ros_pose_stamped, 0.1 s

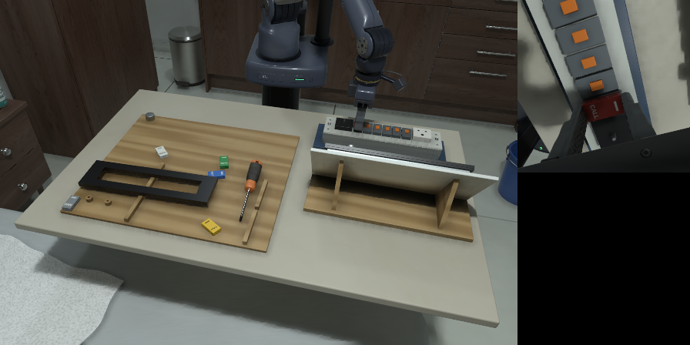R 472 270 77, 1 -1 -100, 99 -11 1, 42. Base. Camera 1483 125 715, -76 -10 -64, -14 99 0
pose: {position: {x: 0.4722, y: 0.2695, z: 0.0765}, orientation: {x: 0.747, y: 0.665, z: 0.002, w: 0.008}}
gripper: {position: 0.0424}
base: {forward: 0.0000, left: 0.0000, turn_left: 0.000}

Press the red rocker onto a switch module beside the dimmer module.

pose: {position: {x: 0.4715, y: 0.2686, z: 0.0748}, orientation: {x: 0.747, y: 0.665, z: -0.001, w: 0.008}}
gripper: {position: 0.0325}
base: {forward: 0.0000, left: -0.0001, turn_left: 0.000}
